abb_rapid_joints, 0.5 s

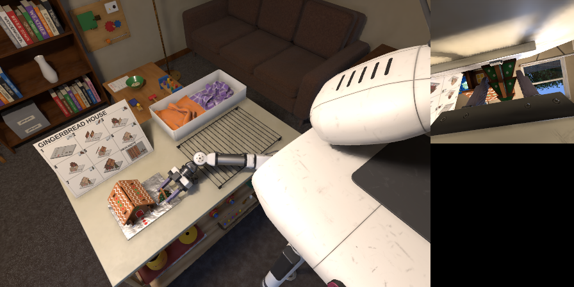R joints 54 47 -98 105 104 -47 117, 642 294 849, -7 94 -34, -100 -8 0, 59. Torso joints 690. Base. Camera 76 374 1816, 53 -34 -77, -58 -81 -4
MoveAbsJ [53.7,46.8,-98.2,105.4,104.0,-47.4,116.7], vmax, fine, tool0;
g_MoveTo 59.0;
Set_torso [690.0];
Set_base [0.0,0.0,0.0];

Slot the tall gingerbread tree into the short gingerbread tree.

MoveAbsJ [53.8,46.7,-98.3,105.3,104.0,-47.5,116.6], vmax, fine, tool0;
g_MoveTo 74.0;
